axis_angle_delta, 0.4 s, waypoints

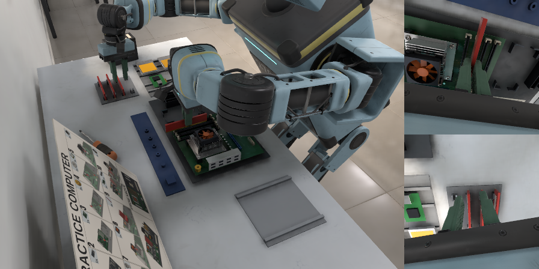R 525 -324 98, 8 10 -99, 97 21 10, 27. L 396 -11 90, 0 -6 -100, 0 -100 6, 5. Base. Camera 659 735 732, -29 -69 -66, -92 40 -2

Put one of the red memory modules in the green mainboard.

right position: -0.2 -2.7 -0.5; rotation: -0.36 0.36 -0.86 11.1; gripper: 2.2
left position: -1.5 0.4 -0.5; rotation: 0.98 0.18 0.12 3.1; gripper: 0.4
base: -0.1 0.0 0.0
